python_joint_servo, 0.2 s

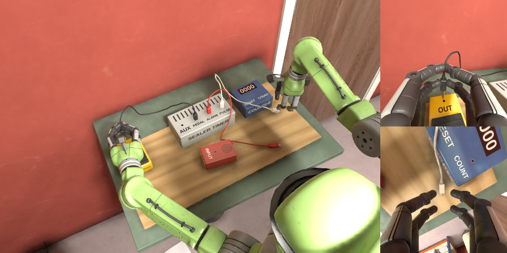R joints 4 -5 70 39 45 -119 67, 570 -213 66, 13 6 -99, 87 -49 8, 26, tips 18 -21 147, 18 21 146, -18 21 146, -18 -21 147. L joints 28 -10 45 62 83 -47 28, 683 348 166, 98 -16 -13, -17 -98 -6, 0, tips 19 6 143, 18 -3 143, -18 -11 145, -18 12 145. Torso joints 739. Base. Camera 25 379 956, 56 -23 -80, -47 -88 -8
right.servo_j([0.069, -0.093, 1.220, 0.686, 0.780, -2.081, 1.162])
right.gripper.move(0.026)
right.move_thumb(0.018, -0.021, 0.147)
right.move_index(0.018, 0.021, 0.146)
right.move_middle(-0.018, 0.021, 0.146)
right.move_ring(-0.018, -0.021, 0.147)
left.servo_j([0.495, -0.174, 0.777, 1.080, 1.443, -0.815, 0.489])
left.gripper.move(0.000)
left.move_thumb(0.019, 0.006, 0.143)
left.move_index(0.018, -0.003, 0.143)
left.move_middle(-0.018, -0.011, 0.145)
left.move_ring(-0.018, 0.012, 0.145)
torso.move(0.739)
base.move(0.000, 0.000, 0.000)

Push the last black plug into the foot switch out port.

right.servo_j([0.060, -0.073, 1.209, 0.665, 0.764, -2.093, 1.171])
left.servo_j([0.466, -0.113, 0.698, 1.035, 1.507, -0.722, 0.418])
left.move_thumb(0.018, -0.014, 0.132)
left.move_index(0.018, 0.025, 0.123)
left.move_middle(-0.018, 0.026, 0.122)
left.move_ring(-0.018, -0.025, 0.122)
